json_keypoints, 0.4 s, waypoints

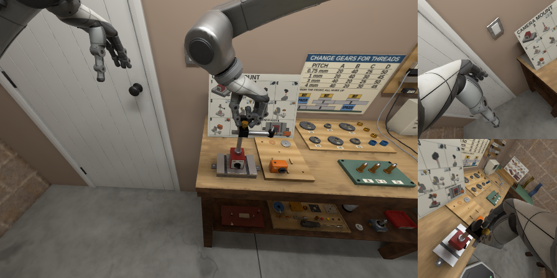R 527 -78 231, 0 0 -100, 16 -99 0, 19, tips 16 33 134, 26 68 135, 7 69 135, -11 43 70. L 585 293 354, 0 0 -100, -100 0 0, 104, tips 9 10 133, 25 -112 135, 7 -113 135, -11 -113 131. Base. Camera 140 7 484, 77 4 -64, 5 -100 0
{"right": {"points": [527.4, -77.5, 351.1, 523.8, -58.3, 231.1, 530.1, -96.9, 231.1], "thumb": [15.7, 33.3, 134.4], "index": [25.7, 67.9, 135.4], "middle": [6.9, 69.3, 135.3], "ring": [-10.8, 43.3, 70.3]}, "left": {"points": [585.3, 293.1, 473.8, 523.2, 292.9, 353.9, 646.9, 292.9, 353.7], "thumb": [8.8, 9.9, 133.1], "index": [24.9, -112.5, 134.8], "middle": [6.5, -112.6, 135.3], "ring": [-11.4, -113.2, 131.3]}, "base": [0.0, 0.0, 0.000]}

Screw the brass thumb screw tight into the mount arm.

{"right": {"points": [527.3, -76.6, 351.5, 525.2, -66.9, 231.5, 529.6, -86.4, 231.5], "thumb": [16.7, 46.4, 131.6], "index": [24.7, 61.4, 133.8], "middle": [6.9, 62.5, 133.7], "ring": [-10.8, 43.4, 68.4]}, "left": {"points": [586.3, 292.9, 473.4, 524.2, 292.7, 353.6, 647.9, 292.7, 353.3]}}
